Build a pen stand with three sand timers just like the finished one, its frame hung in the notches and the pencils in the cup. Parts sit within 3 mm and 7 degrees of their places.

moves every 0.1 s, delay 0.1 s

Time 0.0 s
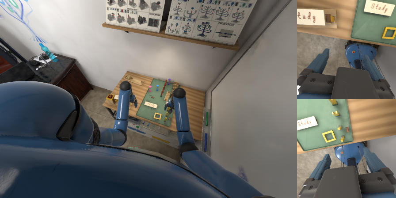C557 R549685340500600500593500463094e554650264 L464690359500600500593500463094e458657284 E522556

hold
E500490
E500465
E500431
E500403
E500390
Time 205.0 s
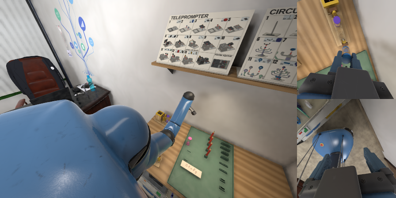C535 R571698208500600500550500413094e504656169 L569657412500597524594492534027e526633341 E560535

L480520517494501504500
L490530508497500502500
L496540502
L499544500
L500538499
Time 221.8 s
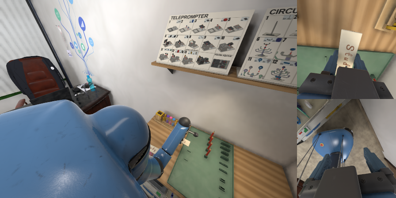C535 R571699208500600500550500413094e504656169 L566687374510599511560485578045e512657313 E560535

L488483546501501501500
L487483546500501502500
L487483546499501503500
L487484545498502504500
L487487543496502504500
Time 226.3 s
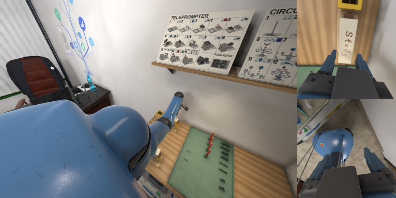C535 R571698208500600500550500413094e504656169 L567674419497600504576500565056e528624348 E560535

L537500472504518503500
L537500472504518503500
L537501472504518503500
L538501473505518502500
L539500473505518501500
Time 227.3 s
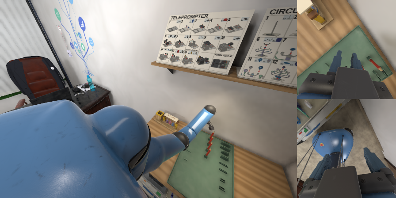C535 R571698208500600500550500413094e504656169 L611674387500597525600500498029e546628326 E560535

L539500472505517499500
L538500473505517499500
L535500475504516499500
L527499481503513499500
L518500487502509499500
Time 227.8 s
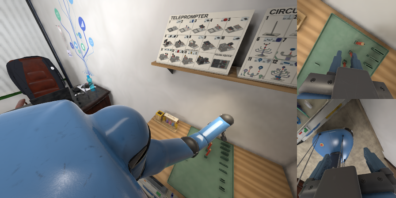C535 R571699208500600500550500413094e504656169 L629675374509595531596501470029e554625318 E560535

L509500494501504499500
hold
hold
hold
L500514500
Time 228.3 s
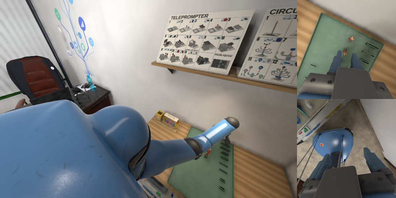C535 R571698208500600500550500413094e504656169 L633675371512594532594500465029e554624317 E560535

L500527501
L500528501
L500521501
L500512500
L499504499
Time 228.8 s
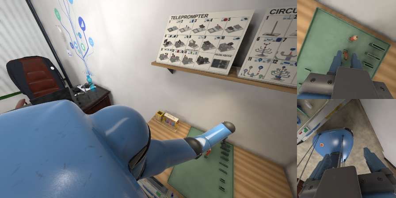C535 R571698208500600500550500413094e504656169 L633687372511594532594500465029e555624317 E560535

hold
L500500499500501500471
hold
hold
hold
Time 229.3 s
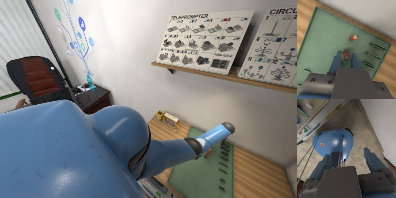C535 R571699208500600500550500413094e504656169 L633687372512594532593500464029e554624317 E560535

hold
hold
hold
hold
L500492500
L500484500
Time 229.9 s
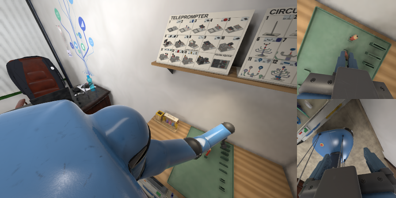C535 R571699208500600500550500413094e504656169 L633686372512594532593500464012e554624317 E560535

L499479500
L498476501
L491474508500499500500
L481474515
L471476523500498500500
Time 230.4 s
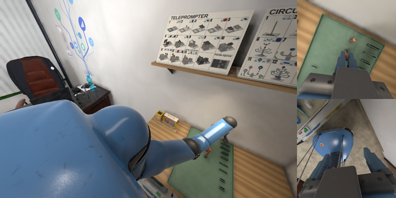C535 R571699208500600500550500413094e503656169 L629672375512594532594500465012e551627319 E560535

L464478529
L460481531500498500500
L460483531500498501500
L461483532500498501500
L460483532500497501500
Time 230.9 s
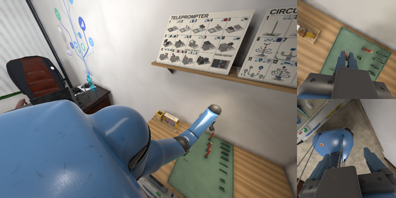C535 R571699208500600500550500413094e504656169 L606661393511594532595500469012e542633326 E560535

L460483532
L460483532500498500500
L460483532500498500500
L460483531500498500500
L462484530500498500500
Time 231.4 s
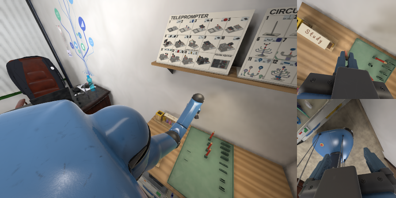C535 R571698208500600500550500413094e504656169 L586652409510594533596500472012e533632336 E560535

L464487529500498500500
L463493530500498501500
L460498531500498501500
L459499533501498500500
L458500533501498500500
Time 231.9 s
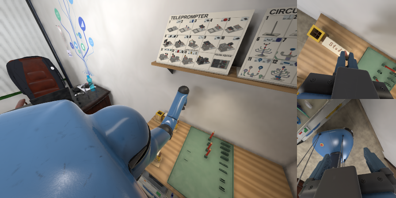C535 R571699208500600500550500413094e504656169 L565649426508594533597500476012e523630346 E560535

L458500533500497500500
L459500532
L463501530500498500500
L466505526
L468513525501498500500
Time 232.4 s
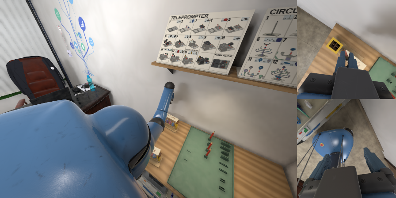C535 R571698208500600500550500413094e504656169 L544650443507594533598500479012e513624354 E560535

L470520523
L478521517
L488517510
L495510504500499500500
hold
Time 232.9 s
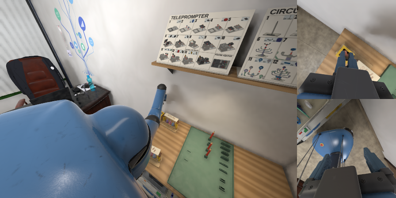C535 R571698208500600500550500413094e504656169 L533660451506594533598500481012e508623357 E560535

hold
hold
L500502499
L499504499
L499506499
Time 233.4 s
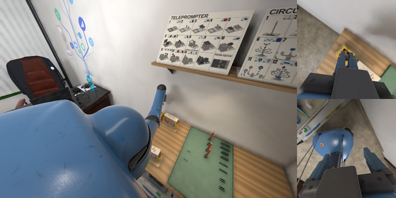C535 R571698208500600500550500413094e504656169 L533661451506594533598500482012e508624357 E560535

L500507499
L500511499
L500516500
L500523500
L500528500
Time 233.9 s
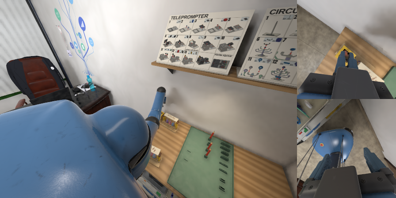C535 R571698208500600500550500413094e504656169 L533669451506594533598500482012e507626356 E560535

L500528500
L500523500
L500517499
L500513499
L500510500
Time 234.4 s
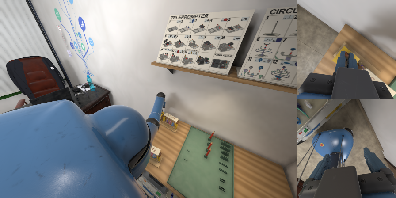C535 R571698208500600500550500413094e504656169 L533680451506594533598500482012e507627354 E560535

L500508500
L500505500
hold
hold
L500501499499500500515
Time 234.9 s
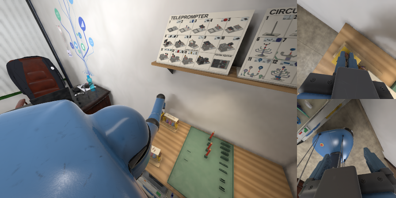C535 R571699208500600500550500413094e504656169 L533683451506594534598500482012e507628355 E560535

L500501500499500500506
hold
hold
L500494500
L500485500
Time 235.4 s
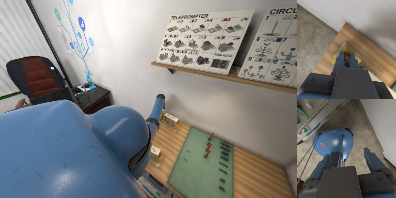C535 R571698208500600500550500413094e504656169 L533682451506594533598500482018e507627354 E560535

L500477500
L500472500
L504473497500501500500
L512477492501503500500
L524484485501505500511
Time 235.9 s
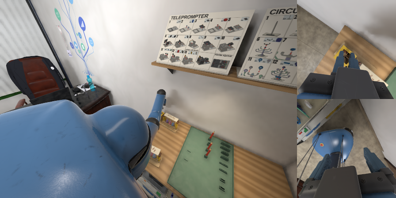C535 R571698208500600500550500413094e504656169 L536669449507594534598500479018e508627354 E560535

L536491477501506500500
L544496472502508499500
L546499471502508499500
L546501472502508499500
L546502472502509499500
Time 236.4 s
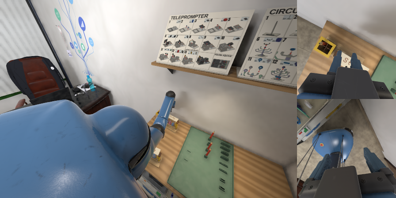C535 R571699208500600500550500413094e504656169 L558667435513593535594500466029e517634345 E560535

L545501471502509499500
L546501471502509499500
L546501471502508499500
L546501471502508499500
L546501471502509499500
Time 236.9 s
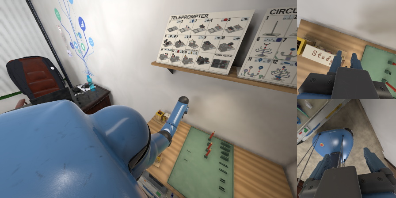C535 R571699208500600500550500413094e504656169 L584668419520591537587500451029e526637336 E560535

L546501471502509499500
L546501471502509498500
L546500471501508498500
L545501471501508499500
L545501470502509499500
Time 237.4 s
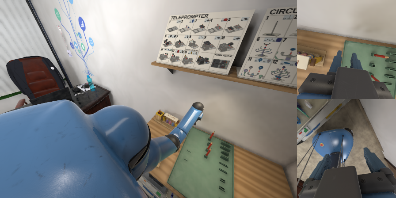C535 R571698208500600500550500413094e504656169 L609668403528589535578500438029e536636329 E560535

L546500470502509498500
L546500471502509498500
L544503471501508498500
L542506473501508498500
L534509478501507498500
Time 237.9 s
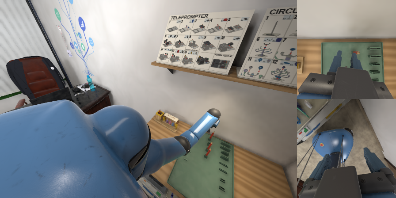C535 R571699208500600500550500413094e504656169 L636670385537587533566500425029e547630324 E560535

L523512485501504499500
L512510493501502499500
L504505497
hold
hold
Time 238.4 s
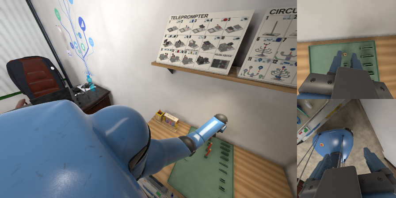C535 R571698208500600500550500413094e504656169 L641674382539586533564500423029e550627322 E560535

hold
L499508500
L499517501499500501500
L499523501
L500523500
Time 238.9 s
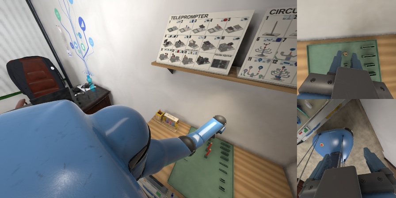C535 R571699208500600500550500413094e504656169 L640680383538587532564500423029e550627322 E560535

L500519499
L500512500
L500506500
hold
hold
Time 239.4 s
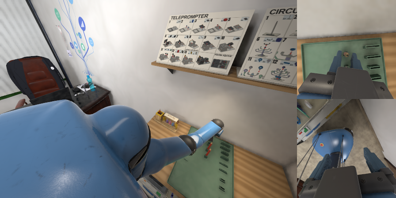C535 R571699208500600500550500413094e504656169 L640687383538587532564500423029e550626322 E560535

L500499500500500500472
hold
hold
hold
hold
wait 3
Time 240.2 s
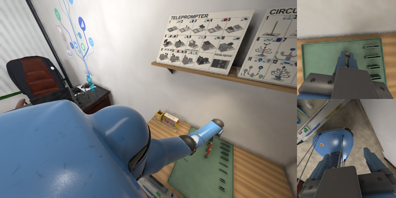C535 R571699208500600500550500413094e504656169 L640687383538587532564500423012e550626322 E560535

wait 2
L499492500
L499484500
L500479500
L498476501
L490473505
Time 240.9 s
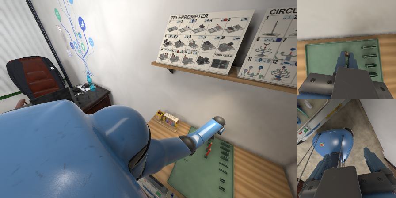C535 R571699208500600500550500413094e504656169 L640678383538587532564500423012e549627322 E560535

L479473511500499500500
L468476518500498500500
L460479523500498500500
L456481525500498500500
L455483526500498500500
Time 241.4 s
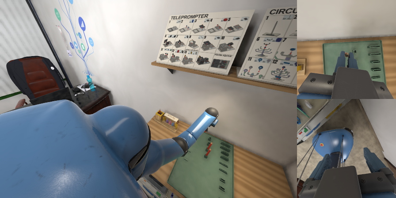C535 R571698208500600500550500413094e504656169 L622665393538587533566500425012e540635325 E560535

L455484526499498500500
L455483525499498501500
L455483525500498501500
L455483526500498500500
L455484526500498500500
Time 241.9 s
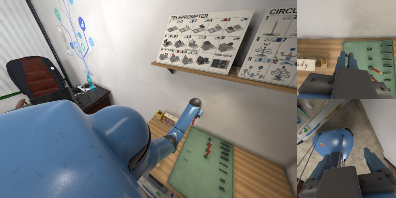C535 R571699208500600500550500413094e504656169 L598656406536587534569500427012e529639332 E560535

L455484525500497500500
L455484525
L455485525500498501500
L455489525500498501500
L455492525500498500500
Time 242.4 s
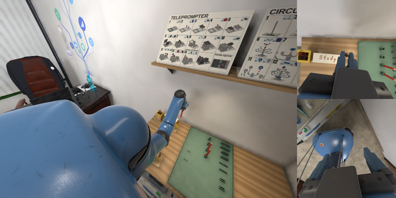C535 R571699208500600500550500413094e504656169 L573648420535587535571500430012e519638340 E560535

L454494526500498500500
L453494527500497500500
L453494526500497500500
L453495526
L453496526500498500500
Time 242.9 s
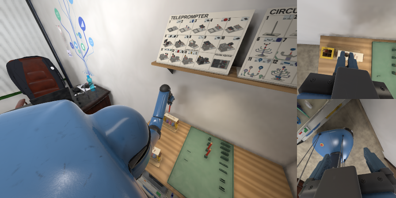C535 R571698208500600500550500413094e504656169 L547645435533587536574500433012e507635348 E560535

L455497525500497500500
L462504520
L471511516501499501500
L483521509
L494529503500499500500
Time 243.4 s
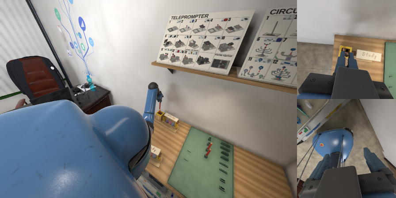C535 R571698208500600500550500413094e504656169 L529650445532587538576500435012e498633352 E560535

L499528501
L500522500
L500512499
hold
hold
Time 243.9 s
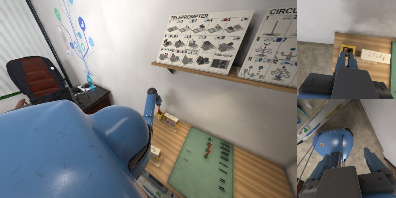C535 R571698208500600500550500413094e504656169 L529659445532587538576500436012e497636349 E560535

hold
L500500500
L500501500
L500503500499500501500
L500505500
L500506500
L500509500
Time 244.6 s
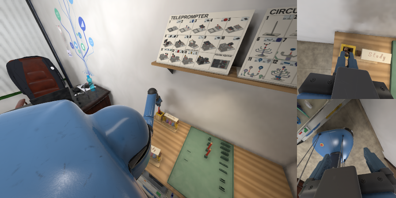C535 R571698208500600500550500413094e504656169 L529661445531588537576500436012e498636349 E560535

L500514500
L500520500
L500526500
L500527500
L500526499
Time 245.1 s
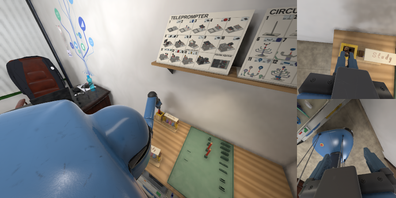C535 R571698208500600500550500413094e504656169 L529672445531588537576500436012e497639347 E560535

L500521499
L500514500
L500511500
L500510500
L500507500
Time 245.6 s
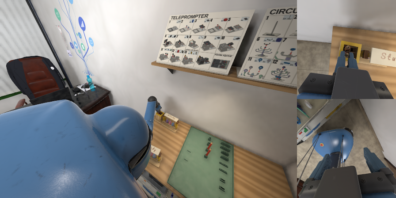C535 R571698208500600500550500413094e504656169 L529681445531588537576500436012e497640345 E560535

hold
hold
L499501500500500500515
L499501500500500501506
hold
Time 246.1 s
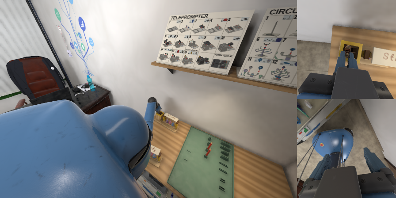C535 R571699208500600500550500413094e504656169 L529682445531587537576500436015e497641345 E560535

hold
L500495500
L500487500
L500480500
L500475500
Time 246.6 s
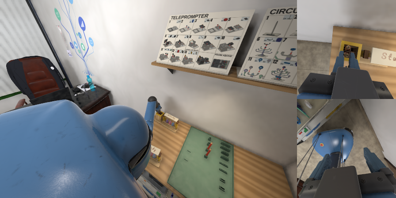C535 R571698208500600500550500413094e504656169 L529678445531588537576501436018e497640346 E560535

L503474497
L508476493
L517481485499500500511
L527488476
L534494469499499501500
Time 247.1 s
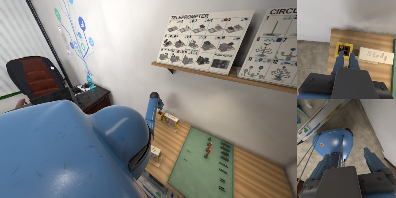C535 R571698208500600500550500413094e504656169 L536667439531588537577500436020e501641344 E560535

L536499466498499501500
L538501465498499501500
L538502465498499501500
L537502466498499501500
L537501465
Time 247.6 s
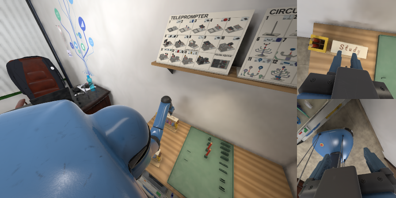C535 R571698208500600500550500413094e504656169 L556667420528590535578500438029e509647333 E560535

L538501465499500501500
L538501465498499502500
L538501465
L538501466498499501500
L537502466
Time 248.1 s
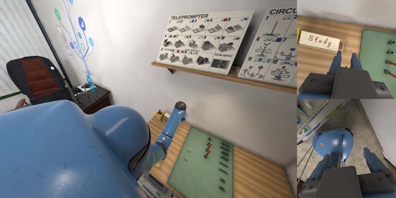C535 R571699208500600500550500413094e504656169 L577668400525591533579501439029e518649325 E560535

L537501465498499501500
L537501465
L538501465499499501500
L538502465498499501500
L538501465
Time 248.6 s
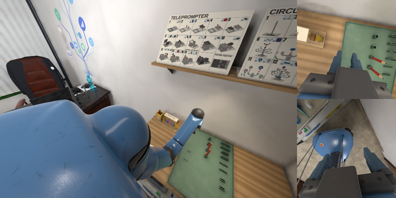C535 R571698208500600500550500413094e504656169 L598668381522592531580501441029e528648317 E560535

L537501465498499501500
L537501465
L536503467499499500500
L534507468498499500500
L528510474
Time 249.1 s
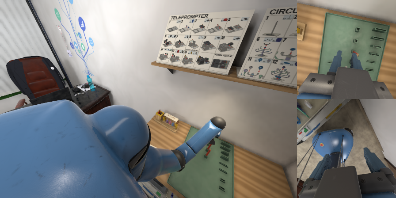C535 R571699208500600500550500413094e504656169 L619671361520594528582500442029e539643311 E560535

L518512484499500501500
L509510492
L503504497
hold
hold
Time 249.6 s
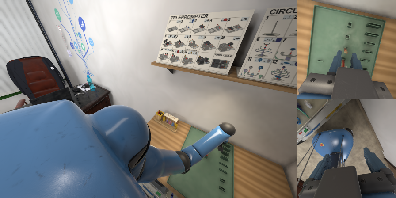C535 R571698208500600500550500413094e504656169 L623674357519594528582500442029e542642309 E560535

L500514500500500499500
L500527500
L499529500
L499522500
L499513500
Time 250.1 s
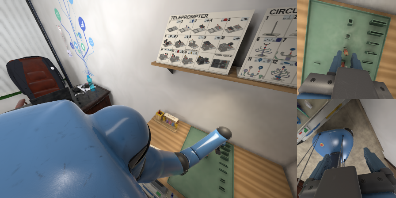C535 R571698208500600500550500413094e504656169 L623686357520594528582500442029e540644308 E560535

hold
hold
L500499500500500500471
hold
hold
hold
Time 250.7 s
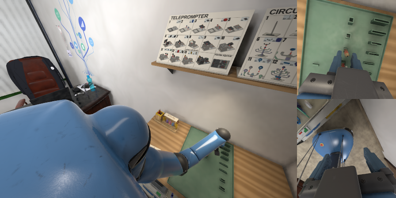C535 R571699208500600500550500413094e504656169 L623687358520594528582500442018e540644308 E560535

hold
hold
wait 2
L500492500
L500484500
L500478499
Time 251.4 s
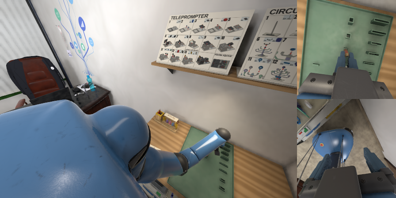C535 R571699208500600500550500413094e504656169 L623684358520594528582500442012e540644308 E560535

L499476501
L492474508500498500500
L484474517500495500500
L475476526500492500500
L469478533500490500500
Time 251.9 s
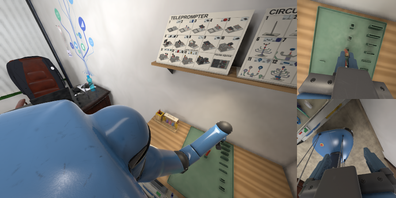C535 R571699208500600500550500413094e504656169 L618671363519594529585499447012e539643312 E560535

L465481536500489500500
L465483536500488501500
L465484536500488501500
L466483536500489500500
L465483535500489500500
